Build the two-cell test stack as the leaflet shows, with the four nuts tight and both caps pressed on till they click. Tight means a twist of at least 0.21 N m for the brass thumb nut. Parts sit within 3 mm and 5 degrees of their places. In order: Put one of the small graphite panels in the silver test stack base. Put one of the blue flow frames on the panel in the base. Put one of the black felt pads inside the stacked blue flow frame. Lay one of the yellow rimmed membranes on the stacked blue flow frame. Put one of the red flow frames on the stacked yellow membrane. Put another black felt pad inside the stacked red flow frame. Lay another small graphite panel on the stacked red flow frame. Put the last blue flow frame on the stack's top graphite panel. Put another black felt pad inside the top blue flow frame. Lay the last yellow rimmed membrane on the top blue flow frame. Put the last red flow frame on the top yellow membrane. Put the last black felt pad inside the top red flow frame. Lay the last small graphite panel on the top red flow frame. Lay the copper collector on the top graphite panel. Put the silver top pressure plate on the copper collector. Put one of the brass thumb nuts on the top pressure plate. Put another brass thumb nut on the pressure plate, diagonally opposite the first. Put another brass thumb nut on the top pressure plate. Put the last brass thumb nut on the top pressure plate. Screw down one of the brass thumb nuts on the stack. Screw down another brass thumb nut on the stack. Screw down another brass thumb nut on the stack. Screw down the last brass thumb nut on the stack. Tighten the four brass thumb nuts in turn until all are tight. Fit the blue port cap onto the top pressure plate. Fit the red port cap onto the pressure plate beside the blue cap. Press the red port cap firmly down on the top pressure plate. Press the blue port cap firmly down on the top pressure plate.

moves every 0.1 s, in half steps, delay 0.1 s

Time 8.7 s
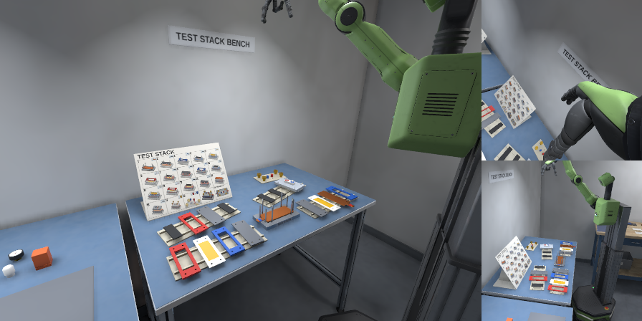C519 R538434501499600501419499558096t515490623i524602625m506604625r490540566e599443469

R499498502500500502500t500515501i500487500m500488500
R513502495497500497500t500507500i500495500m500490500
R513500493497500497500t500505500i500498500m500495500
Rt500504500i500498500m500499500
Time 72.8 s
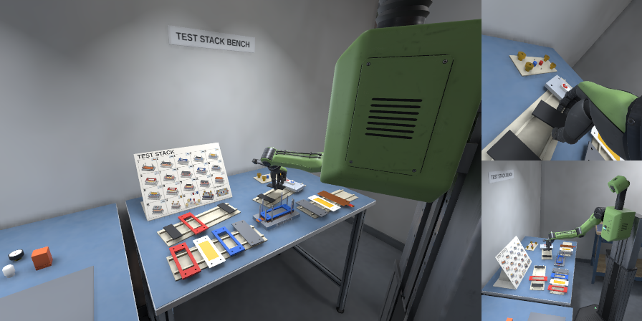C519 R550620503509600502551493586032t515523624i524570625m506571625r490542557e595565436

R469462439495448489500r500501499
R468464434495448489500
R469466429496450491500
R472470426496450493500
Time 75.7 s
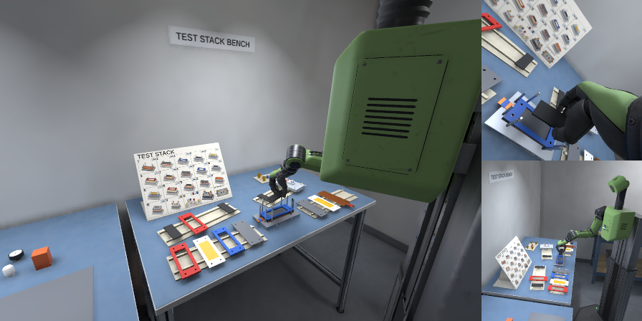C519 R545609457520598510450502586032t515523624i524570625m506571625r490543556e621567416

R502558501493500504500
R500550502495500503500
R500536500496500501500
R500522500
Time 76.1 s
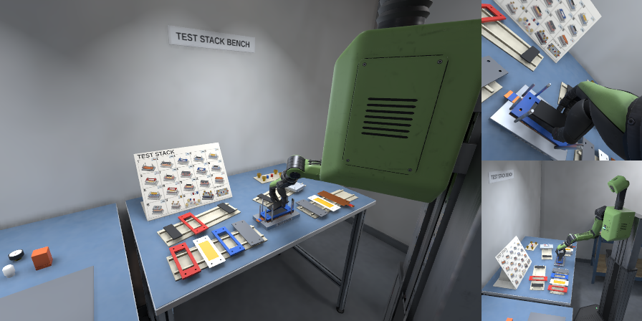C519 R546621458518598505450505586032t515523624i524570625m506571625r490543556e621569412

R500514500498500500500
R500512500
R500510500
R499508502
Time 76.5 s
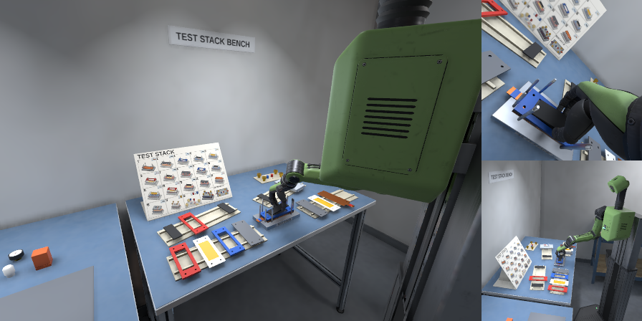C519 R546625457518598504450506586032t515523624i524570625m506571625r490543556e620570411

R497506503
R495502503
R494502501500500500500
hold
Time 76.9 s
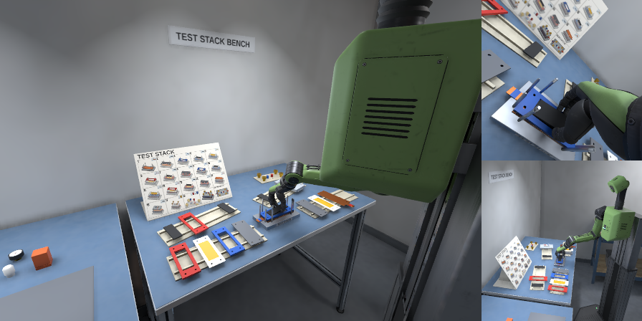C519 R545625458518598504450506586032t515523624i524570625m506571625r490543556e619571411

R498502499
hold
R500502498
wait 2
Rt501505499i500497499m500497499
Rt500499500i500499500m500499500
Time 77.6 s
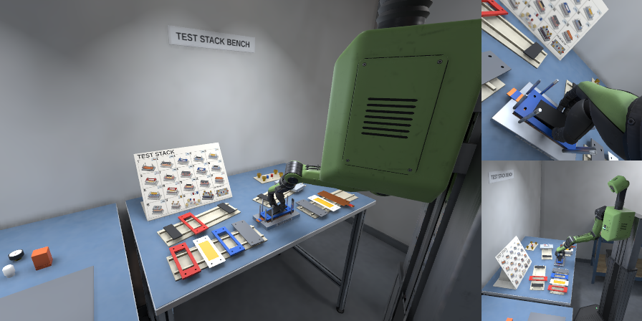C519 R544625458517598504449506586032t515523624i524570625m506570625r490543556e619571411

Rt500499500i500502500m500502500
Rt500498500i500503500m500503500
Rt500497500i500505500m500505500
Rt500492500i500510500m500508500r500499502
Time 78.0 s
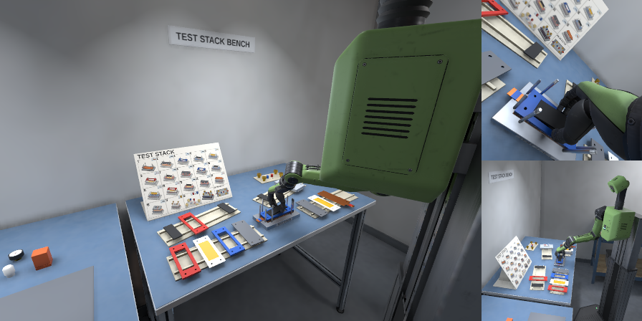C519 R544625458518598504449506586037t515520624i524572625m506573625r490543556e619571411

Rt500484500i500520500m500515500r500498506
Rt500487500i500522500m500513500r500498508
Ri500513500r500498506
R500500500500500500500i500501500r500499505
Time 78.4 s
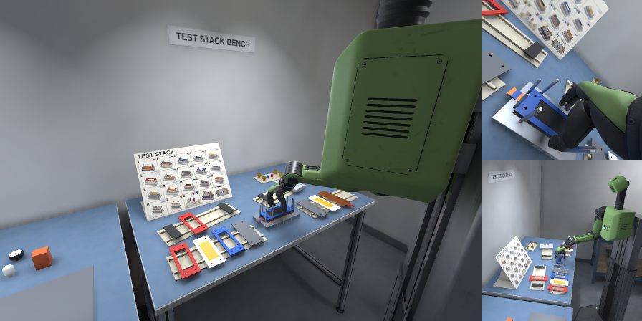C519 R545626458518598503449506586070t515506624i524593625m506588625r490540563e619571411

Ri500496500
Ri500496500
R500494500
R500486500
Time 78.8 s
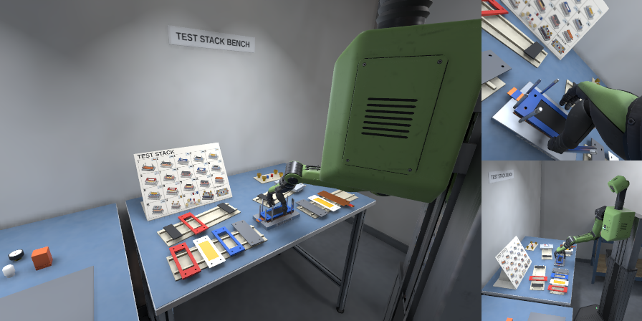C519 R545625458518598504450506586069t515505624i524589625m506588625r490540566e619571411

R507474494503500505500
R521460485506498515500
R532456480505498519500
R534460480502496518500
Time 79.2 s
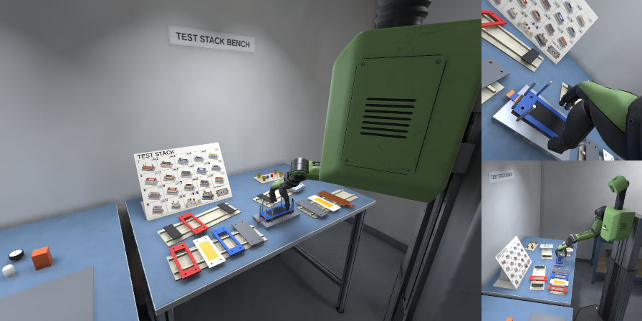C519 R548618456509599507449499586069t515505624i524589625m506589625r490540566e630561416

R531464482497496515500
R525466484495498512500
R519472485494500508500
R515480486
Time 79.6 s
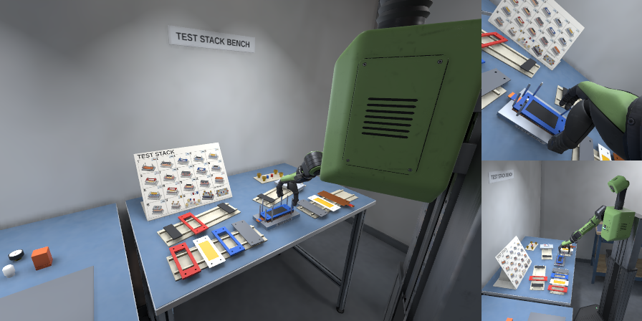C519 R553610452500600505447496585069t515505624i524589625m506589625r490540566e638541429

R510490491498502500500
R507496496
R503498497500500500500
hold
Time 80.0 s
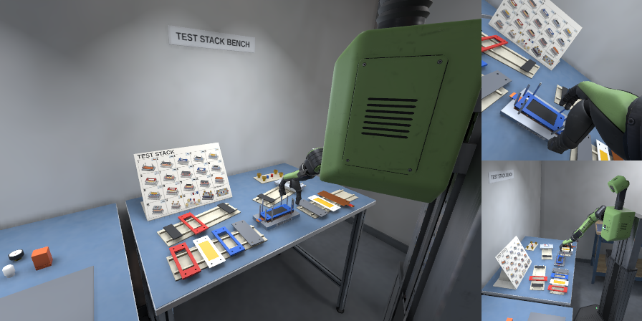C519 R555609451500600503448497585069t515505624i524589625m506589625r490540566e638536433

hold
R501500506500508500500
R501500512502516501500
R501498520502528501500
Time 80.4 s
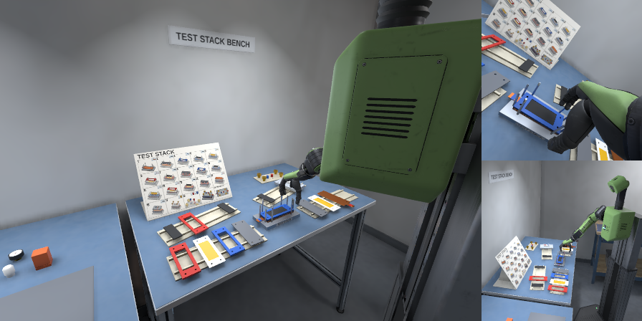C519 R555609452500600504453497588069t515505624i524589625m506589625r490540566e638538432

R502496526502538501500
R501494531502544501500
R501494531502544500500
R501494531502544500500
